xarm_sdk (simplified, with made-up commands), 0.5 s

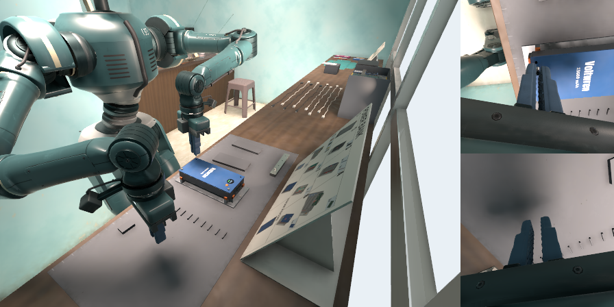R 478 -291 73, 0 0 -100, -96 27 0, 11. L 351 -9 86, 0 0 -100, 94 -33 0, 5. Base. Camera 754 -465 462, -43 72 -54, 85 52 2
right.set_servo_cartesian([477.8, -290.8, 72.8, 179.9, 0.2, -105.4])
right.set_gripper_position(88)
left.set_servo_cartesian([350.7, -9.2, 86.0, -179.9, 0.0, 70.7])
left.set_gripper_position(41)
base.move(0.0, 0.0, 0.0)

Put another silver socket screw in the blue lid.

right.set_servo_cartesian([501.5, -164.7, 73.6, 179.9, 0.2, -105.4])
left.set_servo_cartesian([351.0, -8.9, 85.8, -179.9, 0.0, 70.6])
left.set_gripper_position(0)
base.move(0.1, 0.0, 0.0)
